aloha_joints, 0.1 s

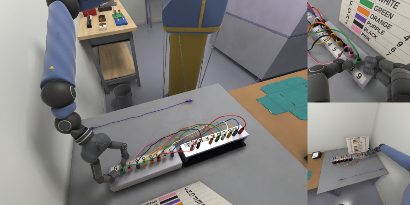R joints 83 38 -108 65 -34 27 147, 1012 -230 85, 23 60 -77, 94 -34 2, 25, tips 0 -24 160, 15 23 160, -15 22 160. Torso joints 799. Base. Camera 1154 -39 652, -66 -17 -73, -19 98 -5
[1.443, 0.660, -1.880, 1.132, -0.589, 0.479, 2.572, 0.16, 0.000, -0.024, 0.160, 0.015, 0.023, 0.160, -0.015, 0.022, 0.160, 0.799, 0.000, 0.000, 0.000]

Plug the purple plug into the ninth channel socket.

[1.457, 0.678, -1.875, 1.153, -0.604, 0.479, 2.570, 0.18, 0.000, -0.025, 0.158, 0.015, 0.024, 0.160, -0.015, 0.022, 0.160, 0.799, 0.000, 0.000, 0.001]
